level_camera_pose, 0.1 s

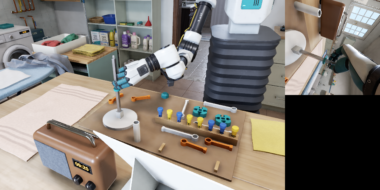R -111 363 749, -83 42 37, -41 0 -91, 7, tips 16 36 124, 24 58 125, 6 58 125, -10 43 56, -22 42 51. Base. Camera 553, -2 49 87, 100 4 0
R472591437417542537459500409007t500500500i500500500m500500500r500500500l500500500 B500500500

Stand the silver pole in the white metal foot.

R472592437416542535462500408000t502519493i498491496m499492496r500499500l501500500
